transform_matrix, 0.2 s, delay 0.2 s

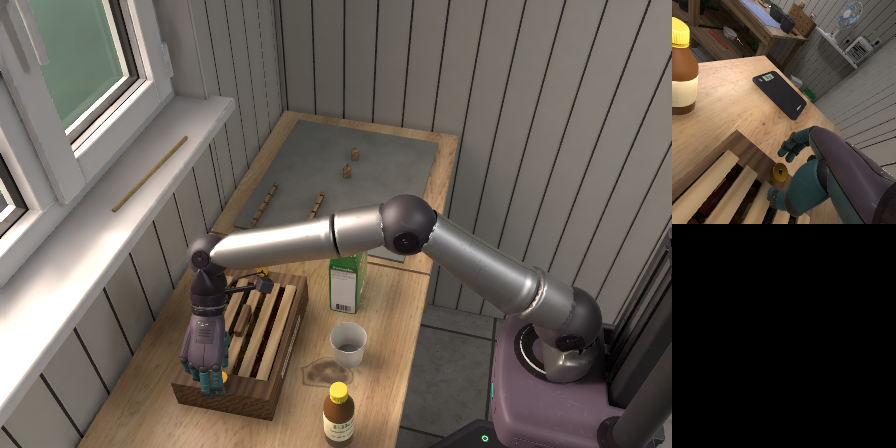R 653 212 107, 0 -1 -100, -19 98 -1, 44, tips 15 17 124, 24 77 126, 6 77 125, -10 40 66, -21 39 59. Base. Camera 283 711 1052, 20 -70 -69, -96 -27 -1
matrix: -0.981 -0.192 -0.001 0.653 -0.191 0.981 -0.010 0.212 0.002 -0.009 -1.000 0.107; gripper: 0.044; thumb: 0.015 0.017 0.124; index: 0.024 0.077 0.126; middle: 0.006 0.077 0.125; ring: -0.010 0.040 0.066; little: -0.021 0.039 0.059
base: 0.000 0.000 0.000

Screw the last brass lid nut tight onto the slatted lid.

matrix: -0.891 -0.455 -0.003 0.654 -0.455 0.891 -0.002 0.213 0.004 0.000 -1.000 0.105; gripper: 0.030; thumb: 0.015 0.023 0.124; index: 0.024 0.067 0.126; middle: 0.006 0.068 0.125; little: -0.021 0.040 0.059
